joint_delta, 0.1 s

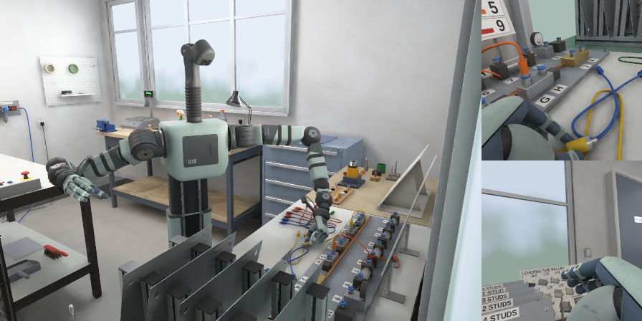R joints 144 123 60 120 35 -11 -52, 447 -390 322, 56 72 -41, 81 -37 45, 81, tips 13 -10 103, 18 89 104, 3 90 105, -11 90 102. L joints 100 72 23 96 -20 -18 -49, 442 311 15, -2 -69 -73, -100 5 -3, 2, tips 13 -28 104, 13 -49 105, 6 -37 54, -8 -34 50. Torso joints 790. Base. Camera 1384 -378 632, -89 39 -25, 40 91 -1

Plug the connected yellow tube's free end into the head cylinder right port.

R500501501500501500500500 L588534471538564504477498t502483494i503516493m500500499r500499498 B500500500
